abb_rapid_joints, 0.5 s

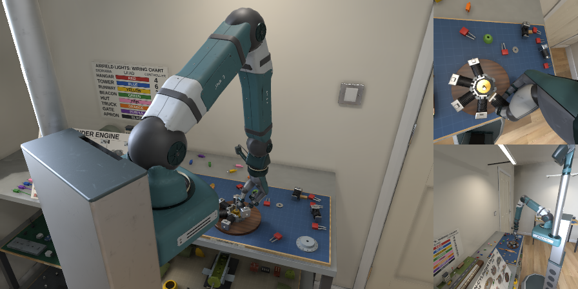R joints -3 51 118 11 30, 425 46 108, -53 28 -80, 70 -37 -60, 10, tips 15 29 124, 15 63 125, 7 45 63. Torso joints 838. Base. Camera -278 -458 794, 66 59 -47, 66 -75 -1
MoveAbsJ [-2.5,51.2,118.4,10.6,30.4], vmax, fine, tool0;
g_MoveTo 10.2;
Set_thumb [15.1,28.8,124.2];
Set_index [15.2,62.9,124.9];
Set_middle [6.8,45.0,63.0];
Set_torso [838.5];
Set_base [0.0,0.0,0.0];

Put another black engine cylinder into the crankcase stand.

MoveAbsJ [-2.4,56.3,115.9,7.9,30.3], vmax, fine, tool0;
g_MoveTo 0.0;
Set_thumb [17.0,49.6,117.8];
Set_index [18.2,44.5,118.4];
Set_middle [6.8,45.1,63.1];
